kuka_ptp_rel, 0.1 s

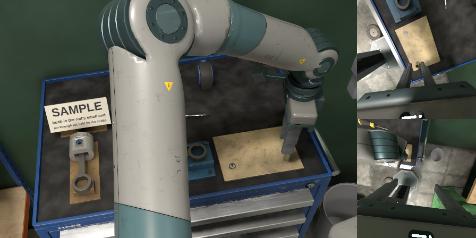R joints 123 38 -68 112 -47 115 -91, 401 -189 338, 0 0 -100, 0 -100 0, 128. L joints 130 -1 -122 101 -49 58 155, 498 -84 76, 0 1 -100, 97 -23 -1, 30. Torso joints 680. Camera -2 209 817, 64 -7 -77, -16 -99 -4

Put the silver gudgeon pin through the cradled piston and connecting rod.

L: PTP_REL {A1 -0.07, A2 -0.12, A3 -0.01, A4 -0.12, A5 -0.01, A6 -0.01, A7 0.01}
